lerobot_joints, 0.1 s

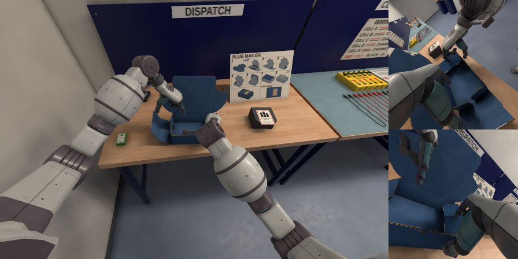R joints 23 15 -36 114 -19 -85 50, 630 -55 75, 25 -6 -97, 94 -23 26, 50, tips 21 10 153, 21 107 154, 9 54 93. L joints 50 28 -32 90 65 -95 -52, 688 154 146, 5 19 -98, -7 98 18, 79, tips 21 10 152, 21 -125 154, 9 -54 93. Torso joints 568. Base. Camera 104 3 695, 65 3 -76, 5 -100 0
{"right_j1.pos": 23.0, "right_j2.pos": 14.7, "right_j3.pos": -36.4, "right_j4.pos": 114.4, "right_j5.pos": -18.6, "right_j6.pos": -85.2, "right_j7.pos": 49.9, "right_grip.pos": 42, "right_thumb_x.pos": 21.3, "right_thumb_y.pos": 9.8, "right_thumb_z.pos": 153.2, "right_index_x.pos": 20.9, "right_index_y.pos": 106.8, "right_index_z.pos": 154.5, "right_middle_x.pos": 8.6, "right_middle_y.pos": 54.1, "right_middle_z.pos": 92.6, "left_j1.pos": 49.9, "left_j2.pos": 27.9, "left_j3.pos": -32.1, "left_j4.pos": 90.0, "left_j5.pos": 65.0, "left_j6.pos": -94.5, "left_j7.pos": -51.8, "left_grip.pos": 66, "left_thumb_x.pos": 21.5, "left_thumb_y.pos": 9.7, "left_thumb_z.pos": 152.4, "left_index_x.pos": 21.4, "left_index_y.pos": -124.8, "left_index_z.pos": 154.1, "left_middle_x.pos": 8.9, "left_middle_y.pos": -54.3, "left_middle_z.pos": 92.8, "t1.pos": 568.0, "forward.pos": 0.0, "left.pos": 0.0, "turn_left.pos": 0.0}

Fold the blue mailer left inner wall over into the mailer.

{"right_j1.pos": 23.2, "right_j2.pos": 14.4, "right_j3.pos": -35.7, "right_j4.pos": 113.5, "right_j5.pos": -17.2, "right_j6.pos": -86.0, "right_j7.pos": 49.7, "right_grip.pos": 40, "right_thumb_x.pos": 21.2, "right_thumb_y.pos": 9.0, "right_thumb_z.pos": 153.2, "right_index_x.pos": 20.8, "right_index_y.pos": 100.0, "right_index_z.pos": 154.7, "right_middle_x.pos": 8.7, "right_middle_y.pos": 54.2, "right_middle_z.pos": 92.8, "left_j1.pos": 47.5, "left_j2.pos": 30.0, "left_j3.pos": -28.2, "left_j4.pos": 90.6, "left_j5.pos": 69.5, "left_j6.pos": -93.3, "left_j7.pos": -54.0, "left_grip.pos": 52, "left_thumb_x.pos": 21.4, "left_thumb_y.pos": -2.8, "left_thumb_z.pos": 152.9, "left_index_x.pos": 21.4, "left_index_y.pos": -111.7, "left_index_z.pos": 154.5, "left_middle_x.pos": 8.9, "left_middle_y.pos": -54.3, "left_middle_z.pos": 92.9, "t1.pos": 567.1, "forward.pos": 0.0, "left.pos": 0.0, "turn_left.pos": 0.0}
